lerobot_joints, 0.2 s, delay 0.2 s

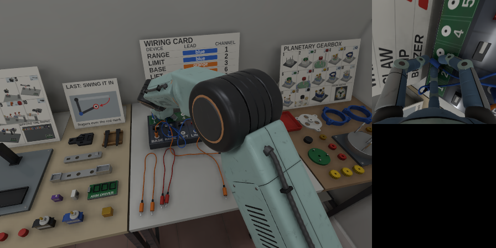R joints -21 35 78 -47 37 -105, 661 161 56, 54 -20 -82, -77 29 -57, 21, tips 0 -19 146, 16 10 146, -16 9 146. Torso joints 146. Base. Camera 63 195 598, 68 -13 -72, -19 -98 0
{"j1.pos": -21.4, "j2.pos": 35.2, "j3.pos": 78.3, "j4.pos": -46.8, "j5.pos": 37.1, "j6.pos": -105.4, "grip.pos": 15, "thumb_x.pos": 0.0, "thumb_y.pos": -19.1, "thumb_z.pos": 146.5, "index_x.pos": 16.1, "index_y.pos": 9.6, "index_z.pos": 146.5, "middle_x.pos": -15.8, "middle_y.pos": 9.2, "middle_z.pos": 146.3, "t1.pos": 146.4, "forward.pos": 0.0, "left.pos": 0.0, "turn_left.pos": 0.0}

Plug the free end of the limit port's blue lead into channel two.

{"j1.pos": -22.2, "j2.pos": 33.6, "j3.pos": 84.4, "j4.pos": -62.1, "j5.pos": 32.3, "j6.pos": -92.1, "grip.pos": 16, "thumb_x.pos": 0.0, "thumb_y.pos": -18.6, "thumb_z.pos": 146.8, "index_x.pos": 16.4, "index_y.pos": 9.8, "index_z.pos": 146.6, "middle_x.pos": -16.6, "middle_y.pos": 9.9, "middle_z.pos": 146.5, "t1.pos": 146.4, "forward.pos": 0.0, "left.pos": 0.0, "turn_left.pos": 0.0}
